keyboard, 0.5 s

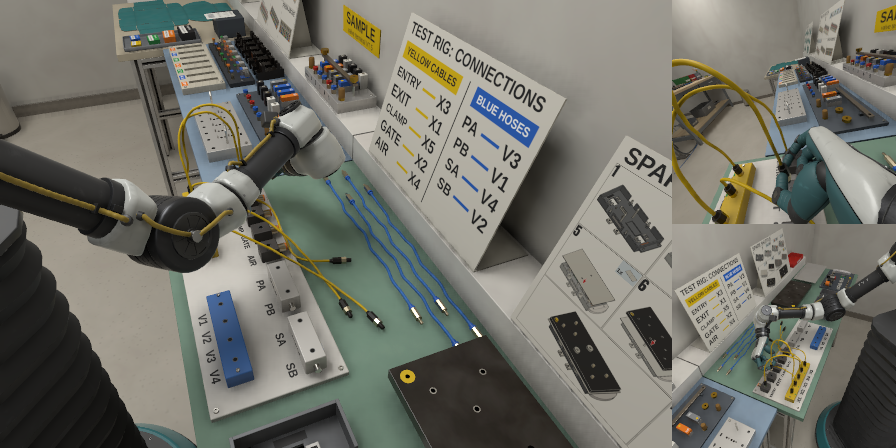R -194 543 806, -77 64 -4, -6 -1 100, 3, tips 18 34 107, 18 58 108, 6 45 62, -10 43 56, -22 42 51. Base. Camera 1480, 0 64 77, 100 0 0

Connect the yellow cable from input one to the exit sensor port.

> a1 f10 x3 thumb -3 -12 8 index -3 10 8 middle 0 1 -1 ring 0 0 -1 little -1 2 -1
